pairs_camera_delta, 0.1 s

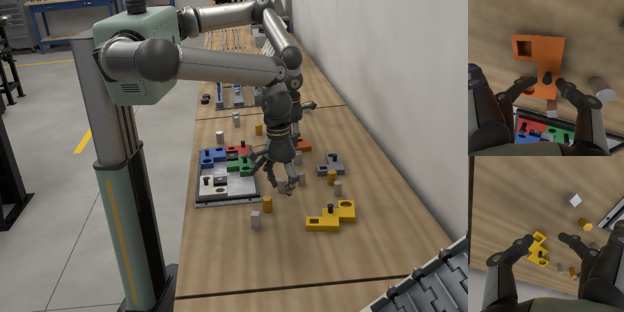R 127 80 1259, 10 90 43, -56 -31 77, 40, tips 0 -30 145, 23 102 129, 0 28 146, -23 99 133. L 221 -70 1778, 7 85 53, 22 50 -84, 31, tips 0 25 145, 23 -101 131, 0 -24 147, -23 -102 129. Base. Camera 772, -9 -90 -42

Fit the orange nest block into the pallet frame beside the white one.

R: position x=+0 y=+0 z=+0 thumb thumb_x=+0 thumb_y=+0 thumb_z=+0 index index_x=+0 index_y=-1 index_z=+0 middle middle_x=+0 middle_y=+0 middle_z=+0 ring ring_x=+0 ring_y=+4 ring_z=-4 | L: position x=+0 y=+3 z=+0 rotation rx=+0.4 ry=-0.1 rz=-0.2 grip=+1 thumb thumb_x=+0 thumb_y=+0 thumb_z=+0 index index_x=+0 index_y=-2 index_z=-2 middle middle_x=+0 middle_y=+0 middle_z=+0 ring ring_x=+0 ring_y=+0 ring_z=+0 | base forward=+0 left=+0 turn_left=+0.0
